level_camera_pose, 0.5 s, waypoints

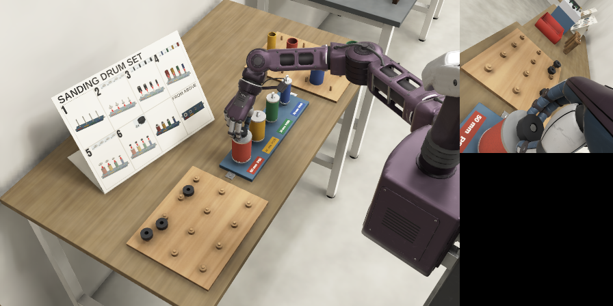R 28 988 964, -1 100 0, -58 -1 -82, 28, tips 12 17 104, 20 58 106, 5 58 105, -8 34 55, -18 33 50. Base. Camera 1107, 0 74 67, 100 0 0
R507747491499600500442499418028t500500500i500500500m500500500r500500500l500500500 B500500500

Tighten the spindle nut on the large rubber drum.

R507747491500600501419500441009t502524494i499489497m500487495r500500497l501500497
